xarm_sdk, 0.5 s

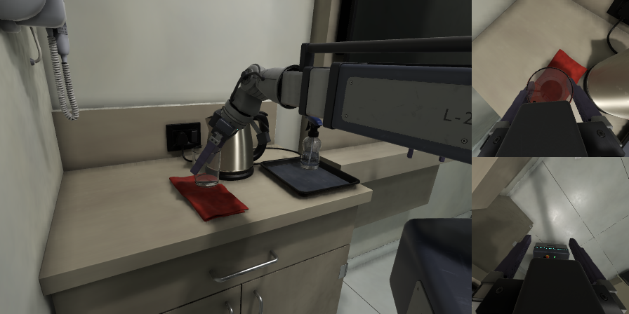R 784 64 46, 0 0 -100, 0 -100 0, 80. L 355 665 85, 0 55 -84, 100 0 0, 70. Camera -216 395 328, 90 29 -34, 32 -95 3
right.set_servo_cartesian([784.1, 64.4, 46.1, 179.9, 0.1, 0.0])
right.set_gripper_position(850)
left.set_servo_cartesian([355.4, 665.3, 84.5, -179.9, -33.1, 90.0])
left.set_gripper_position(739)

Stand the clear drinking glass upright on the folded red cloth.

right.set_servo_cartesian([784.1, 64.4, 45.9, 180.0, 0.0, 0.0])
left.set_servo_cartesian([354.4, 666.9, 83.8, -179.9, -33.1, 90.2])
left.set_gripper_position(668)
